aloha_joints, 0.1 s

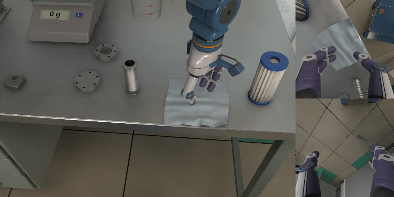R joints 117 0 66 0 -50 -90, 659 -225 92, 0 0 -100, 0 100 0, 126, tips 0 -75 146, 12 74 147, -12 74 147. L joints 121 2 83 -2 -37 9, 608 242 63, 2 0 -100, -99 -15 -2, 43, tips 0 31 145, 12 -30 147, -12 -30 147. Torso joints 783. Camera 252 -32 565, 38 52 -77, 78 -63 -4
[2.120, 0.040, 1.445, -0.040, -0.640, 0.152, 0.34, 0.000, 0.031, 0.145, 0.012, -0.030, 0.147, -0.012, -0.030, 0.147, 2.042, 0.000, 1.150, 0.000, -0.877, -1.571, 1.00, 0.000, -0.075, 0.146, 0.012, 0.074, 0.147, -0.012, 0.074, 0.147, 0.783]

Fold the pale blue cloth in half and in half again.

[2.116, 0.052, 1.421, -0.051, -0.662, 0.311, 0.35, 0.000, 0.031, 0.146, 0.012, -0.030, 0.147, -0.012, -0.030, 0.147, 2.041, 0.000, 1.147, 0.000, -0.878, -1.571, 1.00, 0.000, -0.075, 0.146, 0.012, 0.074, 0.147, -0.012, 0.074, 0.147, 0.783]
